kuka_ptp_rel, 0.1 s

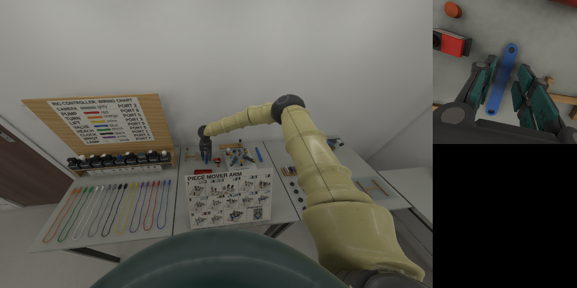R joints 93 14 51 79 -78 -54 -114, 809 4 31, 0 0 -100, 10 99 0, 35. Torso joints 764. Base. Head -5 45. Camera 131 -8 835, 70 -6 -71, -9 -100 0

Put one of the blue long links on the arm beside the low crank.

PTP_REL {A1 -0.07, A2 -0.04, A3 -0.06, A4 -0.02, A5 -0.04, A6 0.08, A7 0.04}
GRIP(32.3)
